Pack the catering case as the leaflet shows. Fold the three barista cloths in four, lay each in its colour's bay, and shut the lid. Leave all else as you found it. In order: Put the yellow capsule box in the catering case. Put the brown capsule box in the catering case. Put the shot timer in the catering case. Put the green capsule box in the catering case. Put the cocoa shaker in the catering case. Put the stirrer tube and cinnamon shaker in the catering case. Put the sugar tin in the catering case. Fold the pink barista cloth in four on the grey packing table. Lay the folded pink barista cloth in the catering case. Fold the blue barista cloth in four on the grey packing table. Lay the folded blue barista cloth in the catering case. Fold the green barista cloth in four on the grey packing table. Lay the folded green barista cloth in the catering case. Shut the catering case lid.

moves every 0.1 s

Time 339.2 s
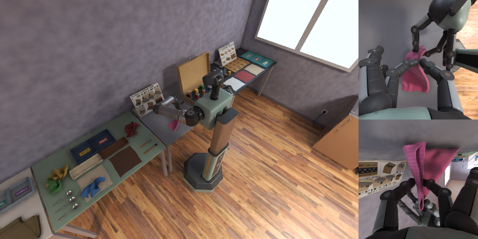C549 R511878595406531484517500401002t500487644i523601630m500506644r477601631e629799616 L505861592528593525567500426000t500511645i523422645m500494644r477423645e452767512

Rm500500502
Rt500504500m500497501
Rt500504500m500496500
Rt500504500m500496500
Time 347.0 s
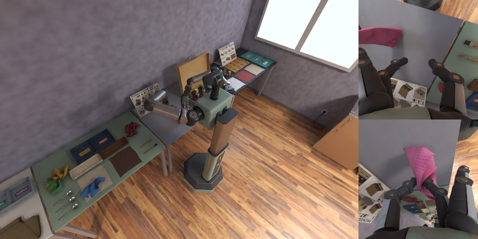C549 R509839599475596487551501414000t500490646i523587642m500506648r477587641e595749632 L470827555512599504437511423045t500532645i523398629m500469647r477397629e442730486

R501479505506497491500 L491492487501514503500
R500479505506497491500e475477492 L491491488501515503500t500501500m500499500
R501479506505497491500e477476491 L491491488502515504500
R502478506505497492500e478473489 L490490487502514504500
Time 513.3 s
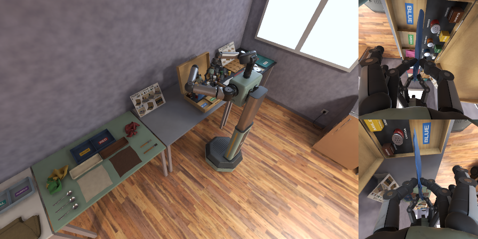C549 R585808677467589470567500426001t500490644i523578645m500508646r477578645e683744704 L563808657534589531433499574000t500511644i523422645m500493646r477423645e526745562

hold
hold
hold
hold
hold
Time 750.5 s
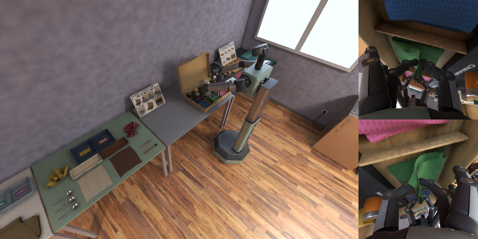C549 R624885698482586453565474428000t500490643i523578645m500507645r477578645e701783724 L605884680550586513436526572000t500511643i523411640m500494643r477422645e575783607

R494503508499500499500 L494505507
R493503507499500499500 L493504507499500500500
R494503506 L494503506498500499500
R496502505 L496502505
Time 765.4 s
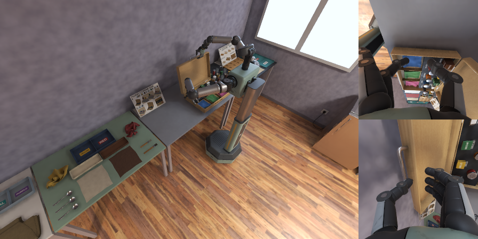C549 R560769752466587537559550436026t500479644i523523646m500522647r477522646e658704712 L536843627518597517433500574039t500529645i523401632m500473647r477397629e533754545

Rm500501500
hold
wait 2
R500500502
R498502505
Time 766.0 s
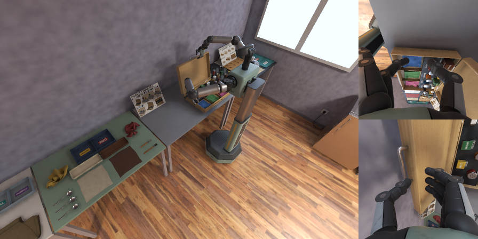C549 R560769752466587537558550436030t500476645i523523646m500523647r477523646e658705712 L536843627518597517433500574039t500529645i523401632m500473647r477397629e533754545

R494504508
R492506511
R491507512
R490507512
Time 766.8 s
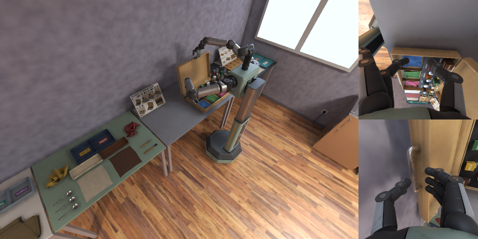C549 R550775762466587536559549436030t500475645i523523646m500523647r477523646e645714707 L536843627518597516433500574039t500529645i523401632m500473647r477397629e533754545

R493508511
R494507507
R497504505
R500502503 L502499500
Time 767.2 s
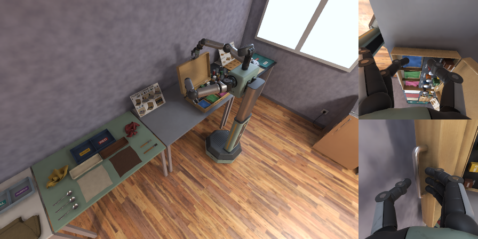C549 R546779766467587537558550436030t500475645i523523646m500523647r477523646e637721702 L535843627518597516433500574039t500529645i523401632m500473647r477397629e533754545

hold
hold
hold
hold
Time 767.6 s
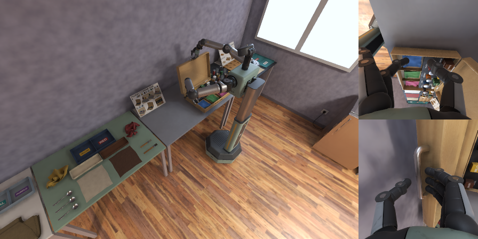C549 R546779767467587537558550436030t500475645i523523646m500523647r477523646e636722701 L536843627518597517433500574039t500529645i523401632m500473647r477397629e533754545

hold
R505501498
hold
hold
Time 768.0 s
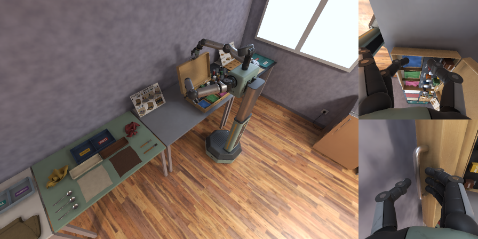C549 R546779767467587537558550436030t500475645i523523646m500523647r477523646e637722702 L536843627518597517433500574039t500529645i523401632m500473647r477397629e533754545

hold
hold
R502502501t500501500i500499500m500499500r500499500
R501503503t500502500m500498500
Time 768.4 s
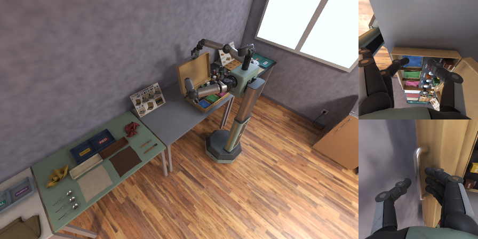C549 R546780767467587537558550436030t500476645i523522646m500523647r477523646e636723702 L536843627518597517433500574039t500529645i523401632m500473647r477397629e533754545

R500504504t500509497i500496499m500495498r500496499
R499504503t500502500i500498500m500497500r500498500
R501504501t500504500i500496500m500495500r500496500
R503501500t500501502i500497501m500497501r500497501
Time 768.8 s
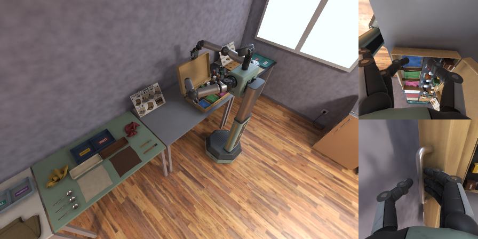C549 R544781769467587537558550436021t500480644i523519646m500519646r477519646e632728698 L535843627518597516433500574039t500529645i523401632m500473647r477397629e533754545

R505501500t500502501i500496500m500496500r500497500
R505502499t500503500i500496500m500495500r500496500
Rt500505500i500495500m500495500r500495500
R505502498i500495500m500495500
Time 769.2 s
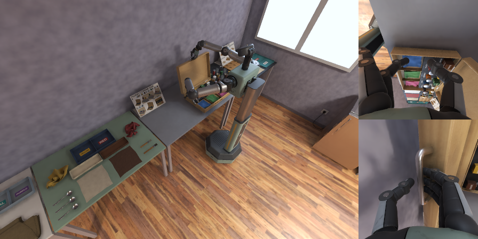C549 R545782769467587537558550436013t500483645i523515646m500513647r477515646e632728699 L536843627518597517433500574039t500529645i523401632m500473647r477397629e533754545

Rt500504500i500495500m500495500r500496500
R505500498t500504500i500495500m500495500r500495500
Rt500504500i500495500m500495500
Rt500504500i500495500m500495500r500496500
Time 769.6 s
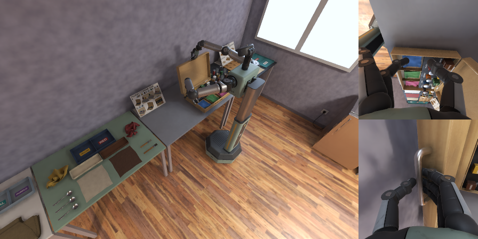C549 R545782769467587537558550436003t500487645i523509647m500508647r477510646e633727699 L536843627518597517433500574039t500529645i523401632m500473647r477397629e533754545

Rt500504500i500495500m500495500r500495500
R504500497t500504500i500495500r500495500
Rt500504500i500497500r500495500
Ri500499500r500499500
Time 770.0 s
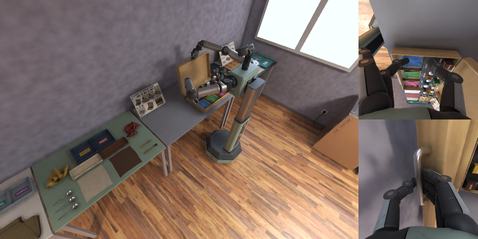C549 R545782769467587537558550436000t500490645i523505647m500506647r477505647e633727700 L536843627518597517433500574039t500529645i523401632m500473647r477397629e533754545

Rt500506497i500497499m500495498r500497499
Rt500513494i500493497m500491496r500494497
Rt500520489i500489495m500487494r500490495
Ri500489495m500486494
Ri500491496
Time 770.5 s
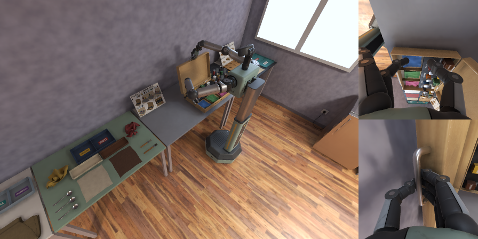C549 R545783769467587537558550436000t500495643i523500645m500507648r477500644e633727700 L536843627518597516433500574039t500529645i523401632m500473647r477397629e533754545

Rr500495498
Rm500484493
Rt500516491
R506495498
R506494497r500495498
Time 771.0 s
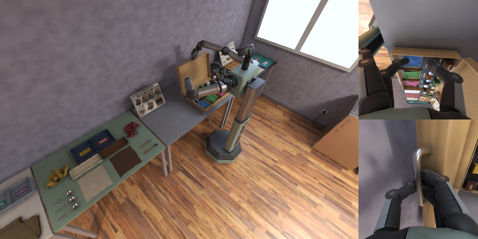C549 R545783769467587537558550436000t500496643i523500645m500507648r477500644e633727700 L535843628518597516433500574039t500529645i523401632m500473647r477397629e533754545

hold
hold
R507496496
R508497493i500492496m500483493
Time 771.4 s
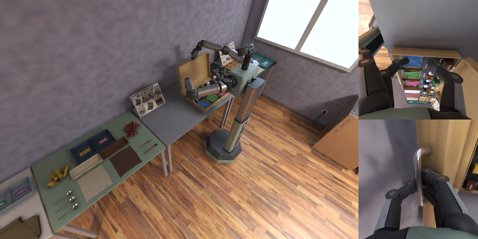C549 R545783769467587537558550436000t500496643i523500645m500507648r477500645e634726701 L535843628518597516433500574039t500529645i523401632m500473647r477397629e533754545

R512496489
R515494485501500501500
R518493482
R520491480501500501500
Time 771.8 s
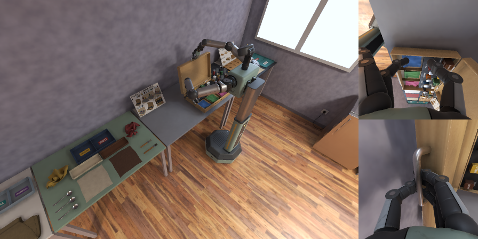C549 R549781764466586539557552437000t500496643i523499645m500508648r477499644e645718710 L536843628518597516433500574039t500529645i523401632m500473647r477397629e533753545

R520491480
R519491482501499501500
R518492482
R518491481501500501500
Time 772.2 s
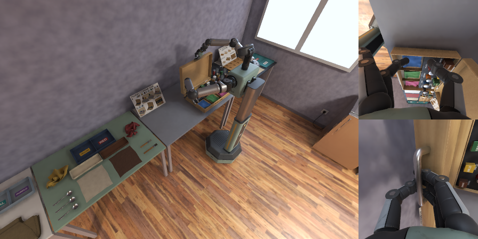C549 R556779756464584540557554438000t500496643i523499645m500508648r477499644e657712716 L535843627518597517433500574039t500529645i523401632m500473647r477397629e533754545

R518492480
R519493480501500501500
R519493480501500501500
R518494480
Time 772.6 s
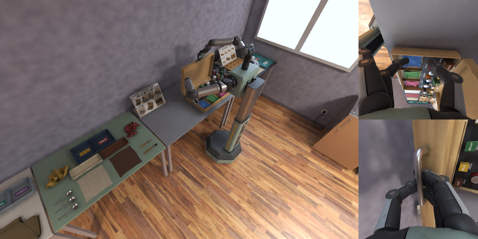C549 R563777748462583542556556439000t500497643i523500645m500508648r477500645e665709719 L535843628518597516433500574039t500529645i523401632m500473647r477397629e533754545

R517494480501500501500r500494497
R517494480
R518495479501500501500
R519496479
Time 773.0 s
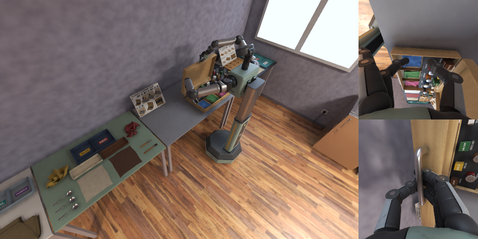C549 R570777741461581543555558440000t500497643i523500646m500508648r477500645e671707721 L535843628518597516433500574039t500529645i523401632m500473647r477397629e533754545

R519496479501500500500e509495501
R519497479501500501500e508495500
R519498479501500501500i500491495e507496500
R519498479e506497500
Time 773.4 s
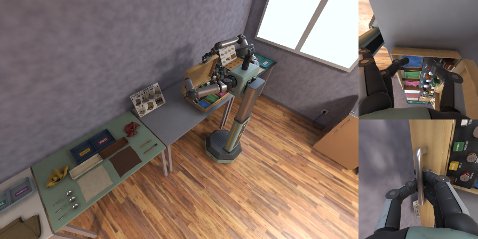C549 R578778733459580545554561441000t500497643i523501646m500508649r477500645e675705722 L536843628518597516433500574039t500529645i523401632m500473647r477397629e533754545

R518498480501500501500e504496499
R518499479e504490496
R519500479501500500500e504486492
R519500478501500500500e502489493
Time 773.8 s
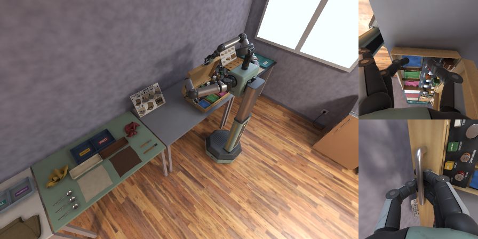C549 R584780725458578546553562442000t500497643i523501646m500508649r477501645e678701721 L535843628518597516433500574039t500529645i523401632m500473647r477397629e533753545

R517500480501500501500e501493495
R514499483e500490493
R511497487e499489491
R508495491e499491492
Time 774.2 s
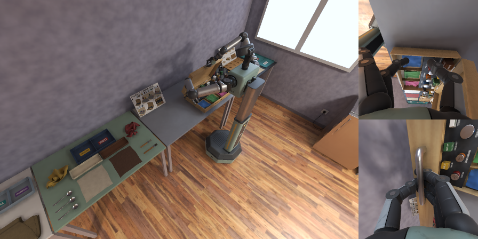C549 R589782720457577547552564443000t500497643i523501646m500508649r477501645e679698719 L536843628518597516433500574039t500529645i523401632m500473647r477397629e533753545

R506494493500500500500t500515491e499495495
Re498498497
Ri500490495
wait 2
R502493497
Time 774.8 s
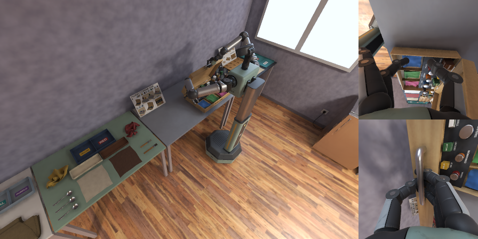C549 R590782719457577548552564443000t500497643i523502646m500508649r477502646e679696718 L535843628518597516433500574039t500529645i523401632m500473647r477397629e533753545

B499500500
R501493499 B497500500
R500493500 B496500500
R500493500 B495500500
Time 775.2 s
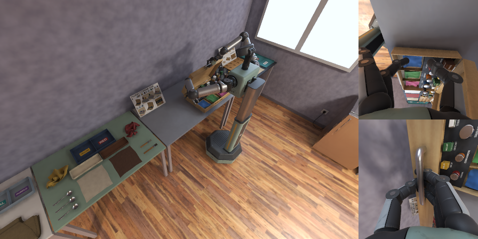C549 R590782719457577547552564443000t500497643i523502646m500508649r477502646e680697717 L536843627518597516433500574039t500529645i523401632m500473647r477397629e534753544

R499493501 B494500500
R498493502 B493500500
R497493503 B492500500
R497493503 B491500500
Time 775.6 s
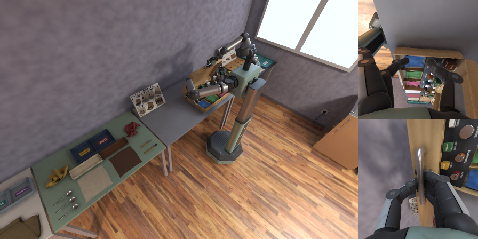C549 R590782719457577547552564443000t500497643i523502646m500508649r477502646e681698716 L539843624518597516433500574039t500529645i523401632m500473647r477397629e536753542

R496494504 B490500500
R495494505e495502499 B489500500
R495493506e495502498 B488500500
R494493506e495503499 B487500500
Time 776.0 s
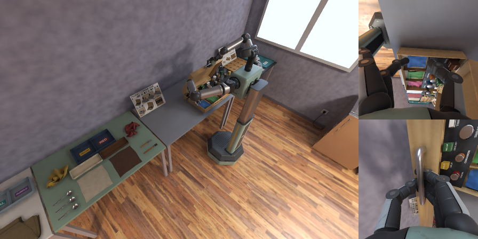C549 R590782719457577548552564443000t500497643i523502646m500508649r477502646e683699712 L542843621518597516433500574039t500529645i523401632m500473647r477397629e539753539

R494493507e494503500 B487500500
R494493507e493503500 B486500500
R493494508e493504500 B485500500
R493494508e493504500 B485500500
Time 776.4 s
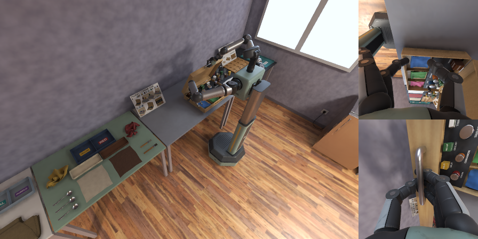C549 R590782719457577547552564443000t500497643i523502646m500508649r477502646e686700708 L546843616518597516433500574039t500529645i523401632m500473647r477397629e543753534

R493493508e492504499 B485500500
R492493509e492504499 B484500500
R491493510e491505499 B483500500
R491493510e491505499 B483500501
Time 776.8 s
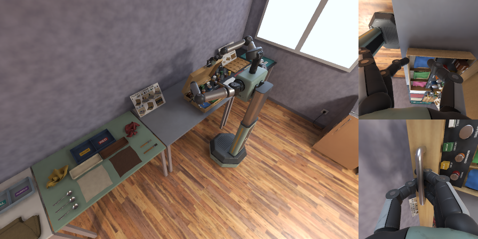C549 R590782719457577547552564443000t500497643i523502646m500508649r477502646e689702703 L551843611518597516433500574039t500529645i523401632m500473647r477397629e548754529

R491493510e490504499 B483500501
R491494509e490504499 B484500500
R490494510e489504498 B483500500
R491494510e489505498 B483500500
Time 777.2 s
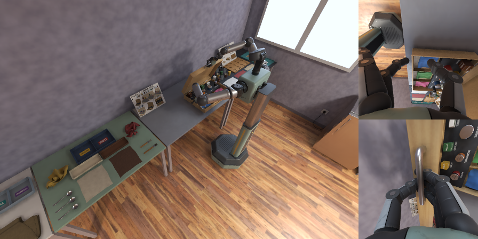C549 R590782719457577547552564443000t500497643i523501646m500508649r477501645e691704698 L556843605518597516433500574039t500529645i523401632m500473647r477397629e553753523

R491493509e489505498 B483500500
R491494509e488505498 B484500500
R491494510500500500500e488505497 B484500500
R491494509e488505497 B484500500
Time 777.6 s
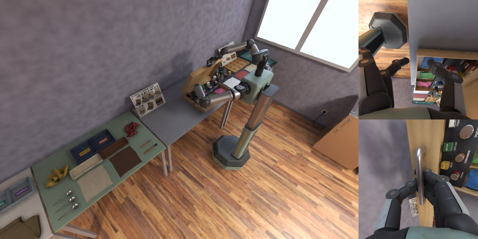C549 R589782720457577547552564443000t500497643i523501646m500508649r477501645e692706692 L561843600518597516433500574039t500529645i523401632m500473647r477397629e558754518

R491494509e488505497 B484500500
R492494509e488505497 B485500500
R493494508e488505497 B485500500
R492494508e488505497 B486500500
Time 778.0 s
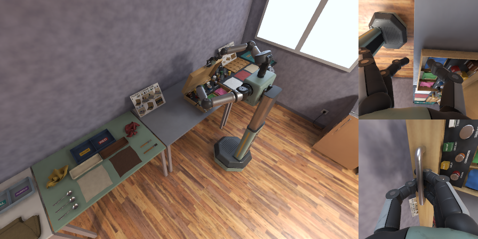C549 R589782720457577547552564443000t500497643i523501646m500508649r477501645e693707686 L565843595518597516433500574039t500529645i523401632m500473647r477397629e562754513

R493494507e488505496 B487500500
R494494507e488505496 B487500500
R494494506e489505496 B487500500
R495494505e489505496 B489500500
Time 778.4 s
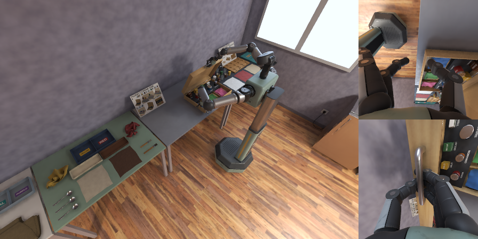C549 R589782720457577547552564443000t500497643i523501646m500508649r477501645e694709681 L569843591518597516433500574039t500529645i523401632m500473647r477397629e566754509

R496494504e489505496 B490500500
R496494504e489505496 B491500500
R496493504e490504496 B492500500
R497494503e490504497 B493500500
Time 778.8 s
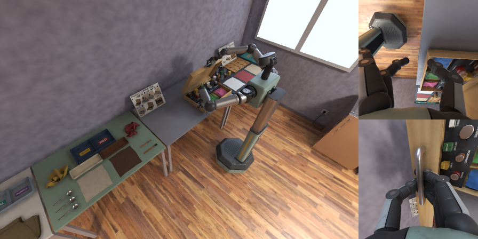C549 R589782720457577547552564443000t500497643i523501646m500508649r477501645e694711677 L571843588518597516433500574039t500529645i523401632m500473647r477397629e569754506

R498494502e491504497 B493500500
R499494501e492504496 B494500500
R500494500e492503496 B496500500
R501494499e493502497 B497500500
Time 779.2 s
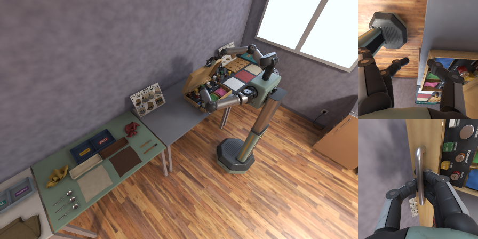C549 R589782720457577547552564443000t500497643i523501646m500508649r477501645e694712675 L573843586518597516433500574039t500529645i523401632m500473647r477397629e571754504

Re494502497
R502494498
hold
hold
hold
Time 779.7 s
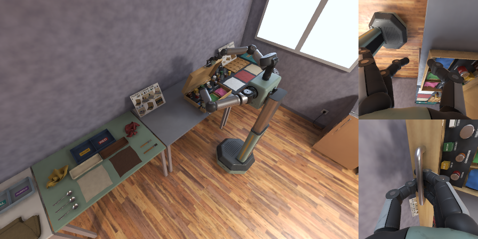C549 R589782720457577547552564443000t500497643i523501646m500508649r477501645e694712674 L573843586518597516433500574039t500529645i523401632m500473647r477397629e571754503

R507496494
R510497490
R513498487
R514499485
